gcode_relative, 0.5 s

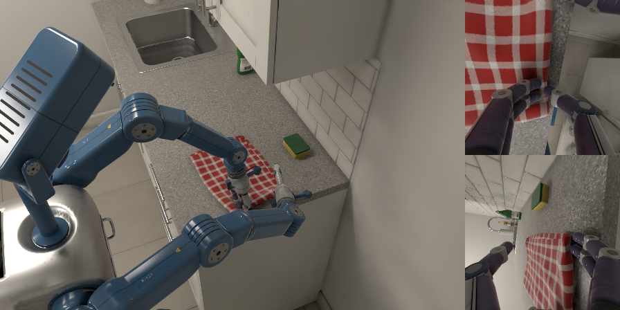R 748 145 973, 35 87 -36, 15 -43 -89, 94, tips 0 -57 146, 12 56 147, -12 53 147. L 605 132 931, 9 -14 -99, 8 -99 15, 3, tips 0 11 145, 12 -10 147, -12 -9 146. Camera 253 -686 2095, 25 65 -72, 93 -38 -2

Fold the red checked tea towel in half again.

T1 G91 G1 X0.0 Y0.0 Z0.0 A0.0 B0.0 C0.0 S103.4
T1 M100 (middle) 0.0 5.9 -2.1
T2 G91 G1 X-1.7 Y-0.9 Z-1.9 A0.0 B0.0 C0.0 S3.7
T2 M100 (middle) 0.0 -1.2 0.1
